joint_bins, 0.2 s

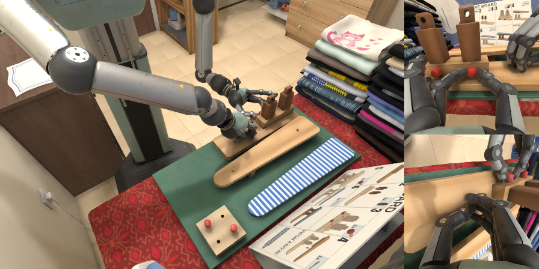R joints 63 -18 -116 54 -30 4 64, 393 317 45, -10 58 -81, -13 80 59, 0, tips 0 -1 141, 23 -1 142, 0 11 148, -23 3 145. L joints -34 29 -29 80 63 26 128, 326 412 51, 97 25 0, 24 -95 -19, 15, tips 0 18 144, 23 -85 141, 0 -14 146, -23 -88 141. Torso joints 825. Camera 868 -22 730, -61 22 -76, 41 91 -6

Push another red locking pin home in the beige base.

128 128 128 128 128 128 128 0 128 128 128 128 128 128 128 128 128 128 128 128 128 128 128 128 128 128 128 33 128 130 128 128 128 128 128 126 128 128 130 129 128
